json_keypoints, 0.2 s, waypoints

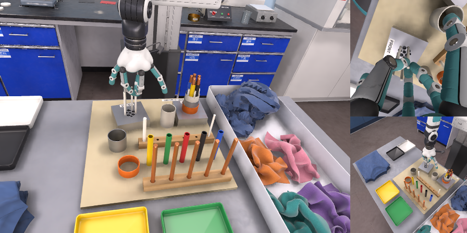R 377 -110 139, 0 0 -100, 94 -34 0, 1, tips 0 -9 146, 90 -30 145, 5 6 146, -5 7 146, -89 -29 145. Camera 995 -156 548, -74 23 -63, 21 97 11
{"arm": {"points": [377.5, -110.4, 259.1, 367.5, -106.3, 139.1, 387.3, -113.5, 139.1], "thumb": [0.0, -9.0, 145.8], "index": [90.0, -29.6, 144.8], "middle": [5.2, 6.1, 146.3], "ring": [-5.2, 6.6, 146.4], "little": [-89.3, -29.5, 144.7]}}

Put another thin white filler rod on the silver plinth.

{"arm": {"points": [377.0, -110.2, 255.6, 367.5, -106.2, 135.6, 386.3, -113.0, 135.6], "thumb": [0.0, 2.4, 139.2], "index": [89.5, -29.1, 144.9], "middle": [-1.1, -3.4, 139.4], "ring": [-0.3, -3.3, 139.5], "little": [-89.4, -28.5, 144.7]}}
